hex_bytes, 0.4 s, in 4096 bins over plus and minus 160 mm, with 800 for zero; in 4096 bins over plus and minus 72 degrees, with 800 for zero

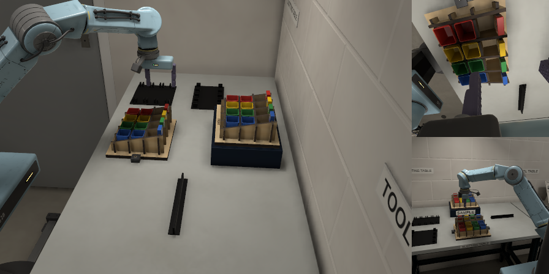R -172 533 1132, 0 100 0, 100 0 -6, 72. Base. Camera 731, 1 55 83, 100 -2 0

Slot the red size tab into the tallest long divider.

done
